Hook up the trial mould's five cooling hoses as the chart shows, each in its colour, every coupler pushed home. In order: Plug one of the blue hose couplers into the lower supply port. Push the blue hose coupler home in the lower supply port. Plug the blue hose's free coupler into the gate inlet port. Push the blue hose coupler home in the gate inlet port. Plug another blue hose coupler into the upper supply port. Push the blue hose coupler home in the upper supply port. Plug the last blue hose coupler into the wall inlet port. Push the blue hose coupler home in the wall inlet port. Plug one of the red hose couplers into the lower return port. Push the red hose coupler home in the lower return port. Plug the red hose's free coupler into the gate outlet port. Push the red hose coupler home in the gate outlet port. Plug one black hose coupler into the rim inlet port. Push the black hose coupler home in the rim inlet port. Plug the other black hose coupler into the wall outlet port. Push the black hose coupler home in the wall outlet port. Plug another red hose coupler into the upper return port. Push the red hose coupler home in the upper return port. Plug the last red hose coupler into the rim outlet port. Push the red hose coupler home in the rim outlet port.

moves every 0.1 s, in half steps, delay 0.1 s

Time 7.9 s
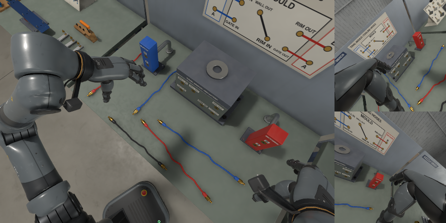C570 R560601243500600500585501553096t517487622i529606624m506607625r482607621e536586147 L465607306500600500415500447096t517513622i529394623m506393625r482393621e381622279

hold
R500494500 L500494500
R500482500e500482500 L500482500e500482500
R500466500e502464499 L499466498e498466501
R499454498e500454500 L499454498e500454500
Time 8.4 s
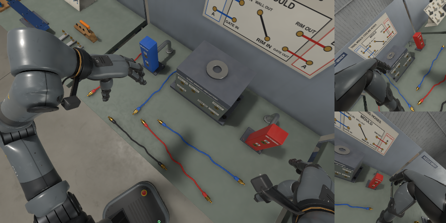C570 R560599244500600500585501553096t517487622i529606624m506607625r482607621e535585148 L465604306500600500415500447096t517513622i529394623m506393625r482393621e381620279

R499446498e496454502 L499446498e504450500
R499450498e497456503 L500450500e503452501
R500454500e498458501 L500454500e500456500
R500460500e500460500 L500460500e500460500
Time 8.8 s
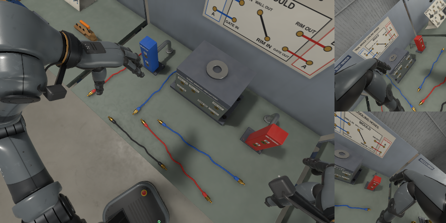C570 R560588243500600500585501553096t517487622i529606624m506607625r482607621e535575148 L465593306500600500415500447096t517513622i529394623m506393625r482393621e382610279

R500462500e500460500 L500462500e500462500
R500468500e503462497 L500468500e497466499
R500480500e505472496 L500480500e496476500
hold
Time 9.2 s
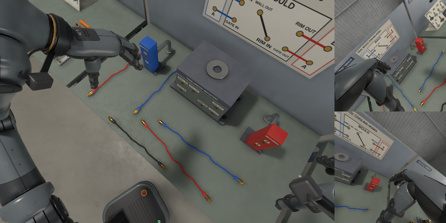C570 R560580243500600500585500553096t517487622i529606623m506607625r482607621e535565147 L465585306501600500415500447096t517513622i529394623m506393625r482393621e381600279

hold
hold
R500498500
hold
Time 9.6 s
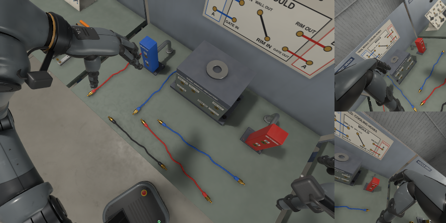C570 R560580244500600500585501553096t517487622i529606623m506607625r482607621e536565147 L465586307500600500415500447096t517513622i529394623m506393625r482393621e381601279

B500500504
B500500516
B500500532
R497500503 L496500502 B500500548
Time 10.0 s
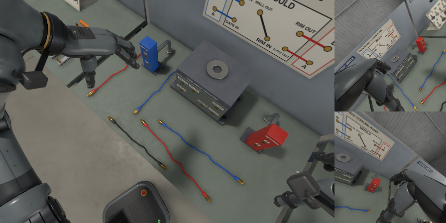C570 R559580246499600500583501555096t517487622i529606623m506607625r482607621e536565149 L462585307500600500417500444096t517513622i529394623m506393625r482393621e380600279

L493502503 B500500559
R493498505 B500500567
R494498502 L496500500 B500500571
B500500572
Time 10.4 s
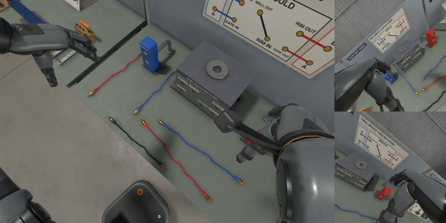C570 R541580268500600499572501569096t517487622i529606623m506607625r482607621e537565166 L435586310500600500428500430096t517513622i529394623m506393625r482393621e361601268

B500500570
L501498497 B500500563
R501500497 B500500554
B500500541
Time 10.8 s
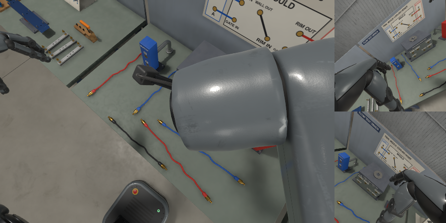C570 R518580287500600499557501582096t517487622i529606623m506607625r482607621e534565187 L405586306501600500444500417096t517513622i529394623m506393625r482393621e341601250

B500500527
R506500498 L506498499 B501500511
R509500496 L509498500 B507500498
R508500499 B519500488
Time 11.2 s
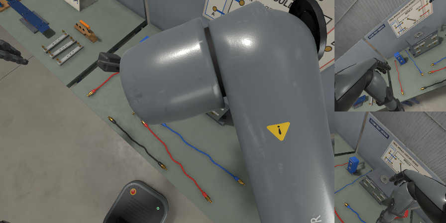C570 R509580293500600499551500586096t517487622i529606624m506607625r482607621e532564196 L395585304501600500450501414096t517513622i529394623m506393625r482393621e334601241

B533499482
B545499477
R511508515 B553499474
L508504509 B556499473
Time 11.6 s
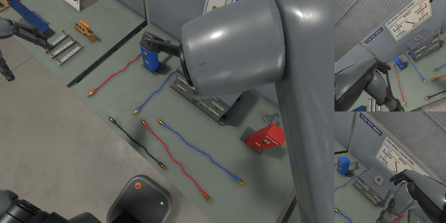C570 R528580303500600500556500583096t517487622i529606623m506607625r482607621e544565205 L415585323501600500444501417096t517513622i529394623m506393625r482393621e350601264

B555499473
B548499476
B538499481
R492496492 L492496492 B525500488
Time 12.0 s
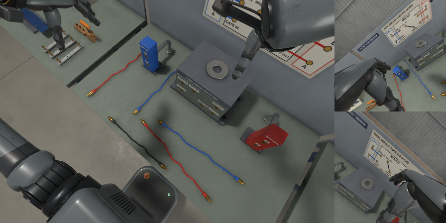C570 R549580314499600499562501579096t517487622i529606623m506607625r482607621e556565213 L438586341500600500439500421096t517513622i529394623m506393625r482393621e365600284

hold
hold
hold
hold
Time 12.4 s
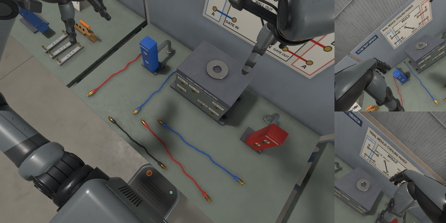C570 R552580315500600499563501578096t517487622i529606623m506607625r482607621e560565216 L442586344500600500438500422096t517513622i529394623m506393625r482393621e371600291

hold
hold
hold
hold
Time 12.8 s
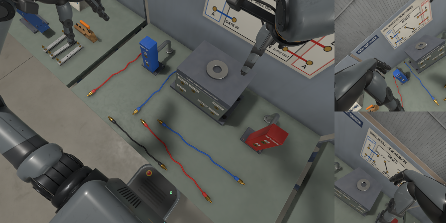C570 R552580315500600499563501578096t517487622i529606623m506607625r482607621e560565216 L442586344500600500438500422096t517513622i529394623m506393625r482393621e371600290

hold
hold
hold
Rr500499500
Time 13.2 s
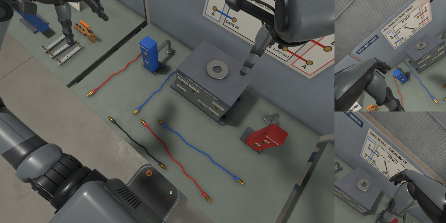C570 R551580315500600500563500578096t517487622i529606623m506607625r482607621e560565216 L441585343501600500438500422096t517513622i529394623m506393625r482393621e371600291

Rr502480501
Rr504448488
Rr505437459
Rr503456448
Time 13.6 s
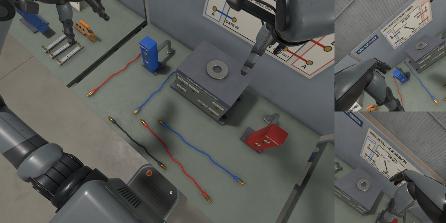C570 R552580315500600499563501578096t517487622i529606623m506607625r485570617e560565216 L441585344500600500438500422096t517513622i529394623m506393625r482393621e371600291

Rr501483459
hold
Rr500500494
hold
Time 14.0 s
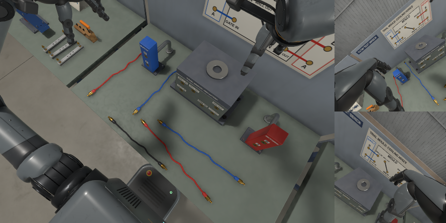C570 R552580315500600499563501578096t517487622i529606623m506607625r487540569e560565216 L441585343500600500438500422096t517513622i529394623m506393625r482393621e371600291

Lr500502500
Lr502520501
Lr504551488
Lr505563459
Lr503545449
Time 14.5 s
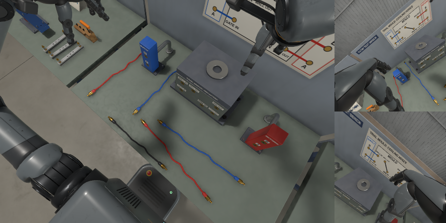C570 R552580315500600499563501578096t517487622i529606623m506607625r487540567e560565216 L441585343501600500438500422096t517513622i529394623m506393625r484416621e371600291

hold
hold
Lr500500494
Rt500503501i500498501m500497500 Lt500498501i500502501m500503500r500499496
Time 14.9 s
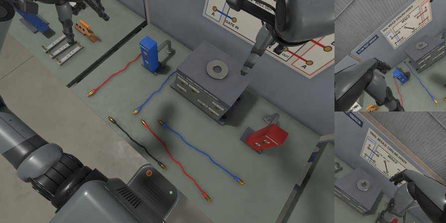C570 R552580315500600499563501578096t517487622i529606623m506607625r487540567e560565216 L441585343501600500438500422096t517513622i529394623m506393625r487461571e371600291

Rt500508502i499492501m500492500 Lt500492502i499508501m500508500
Rt500512502i499489501m500488500 Lt500489502i499511501m500512500
Rt500510501i499488500m500488500 Lt500489501i499512500m500512500
Rt500511500i499489500m500488500 Lt500488500i499511500m500512500
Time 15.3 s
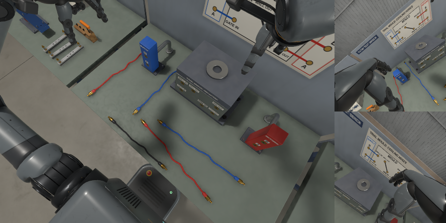C570 R552580315500600499563501578088t517494624i528598625m506600625r487540567e560565216 L441585343500600500438500422089t517506624i528402625m506400625r487460567e371600291

Rt500510500i499488500m500488500 Lt500490500i499512500m500512500
Rt500510500i499488500m500488500 Lt500490500i499512500m500512500
Rt500511500i499488500m500488500 Lt500488500i499512500m500512500
Rt500510500i499488500m500488500 Lt500490500i499512500m500512500
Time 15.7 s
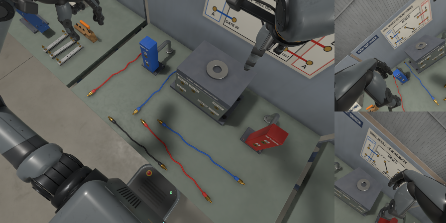C570 R552580315500600499563501578061t517507624i527583625m506585625r487540567e560565216 L441585343501600500438500422061t517493624i527417625m506415625r487460567e371600291

Rt500509500i499493500m500489500 Lt500490500i499507500m500511500
Rt500509500i500495500m500495500 Lt500491500i500505500m500505500
Rt500501500 Lt500499500
Rt501513497i499490498m500492498r500500498 Lt501487497i499510498m500507498r500500498
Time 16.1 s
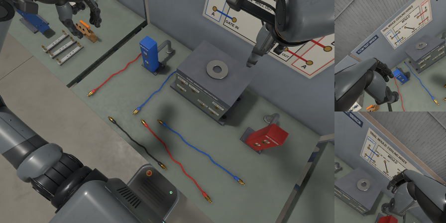C570 R552580315500600499563501578037t517518624i526573625m506572625r487540567e560565216 L441585343501600500438500422037t517481624i526427625m506428625r487460567e371600291

Rt500503500i500498500m500498500r500500499 Lt500497500i500502500m500502500r500500499
Rt500509498i500496499m500496499 Lt500490498i500504499m500505499r500500499
Rt499498501i500504501m500503501r500500501 Lt499503501i500496501m500498501r500500501
hold
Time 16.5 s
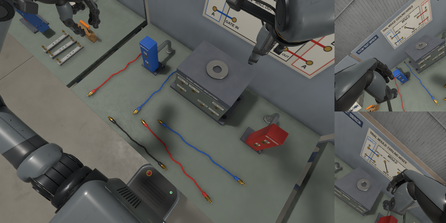C570 R552580315500600499563501578025t517526623i525567624m506568624r487540566e560565216 L441585343501600500438500422024t517473623i525433624m506432624r487460566e371600291

hold
hold
Lm500499500
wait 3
L503502501
L505506507
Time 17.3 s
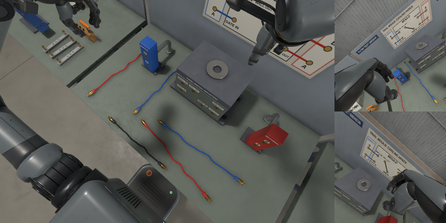C570 R552580315500600499563501578030t517524624i526570625m506570625r487540567e560565216 L441585343501600500438500422031t516477624i526430625m506430625r487460567e371600291

L509512511
L513516514500498500500
L514520518
L518526521500498500500e502506506
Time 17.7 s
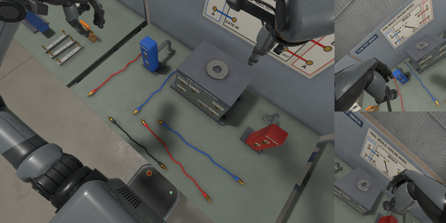C570 R552580315500600499563501578030t517524624i526570625m506570625r487540567e560565216 L443588346500600500438500421031t516477624i526430625m506430625r487460567e371600291

L522532525e507506510
L523536529502498499500e506504508
L524542531e505502507
L527550532501498502500e505502507
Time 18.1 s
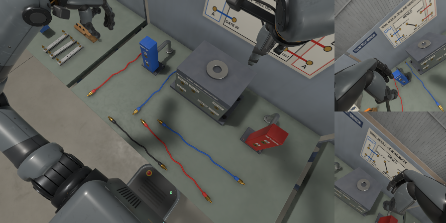C570 R552580315500600499563501578030t517524624i526570625m506570625r487540567e560565216 L448595352500600500439500421031t516477624i526430625m506430625r487460567e372601292

L528556534e506504508
L529560536503498501500e506504508
L528566534e502506506
L528572534503500501500e502506506
